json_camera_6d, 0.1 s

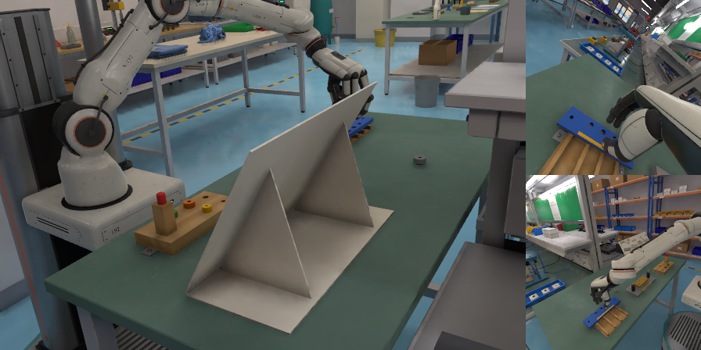R 255 -186 1452, 13 93 33, 82 9 -56, 32, tips 21 39 176, 33 93 177, 9 93 178, -14 57 94, -30 55 84. Base. Camera 465, -7 -92 -37
{"arm": {"position": [0.255, -0.186, 1.452], "rotation": [0.553, -0.346, 0.758, 0.823, 0.087, -0.561], "gripper": 0.032, "thumb": [0.021, 0.039, 0.176], "index": [0.033, 0.093, 0.177], "middle": [0.009, 0.093, 0.178], "ring": [-0.014, 0.057, 0.094], "little": [-0.030, 0.055, 0.084]}, "base": [0.000, 0.000, 0.000]}

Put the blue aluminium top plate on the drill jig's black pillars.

{"arm": {"position": [0.255, -0.193, 1.449], "rotation": [0.553, -0.346, 0.758, 0.823, 0.087, -0.561], "gripper": 0.050, "thumb": [0.021, 0.028, 0.176], "index": [0.033, 0.104, 0.177], "middle": [0.009, 0.104, 0.178], "ring": [-0.014, 0.057, 0.093], "little": [-0.030, 0.056, 0.084]}, "base": [0.000, 0.000, 0.000]}
